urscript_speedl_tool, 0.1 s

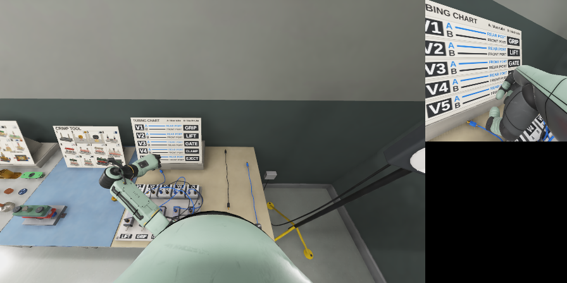R -348 719 451, -11 92 37, 77 -16 62, 10, tips 23 36 129, 23 77 130, 8 53 89, -13 49 80. Base. Head 0 49. Camera 903, 0 75 66, 100 0 0

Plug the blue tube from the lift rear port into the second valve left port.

speedl(in_tool([0.005, 0.070, 0.082, 0.07, 0.12, 0.64]), a=5)
rq_move(234)
set_thumb([0.000, 0.000, 0.000])
set_index([0.000, 0.000, 0.000])
set_middle([0.000, 0.000, 0.000])
set_ring([0.000, 0.000, 0.000])
set_base([0.000, 0.000, 0.00])
set_head([0.00, 0.00])
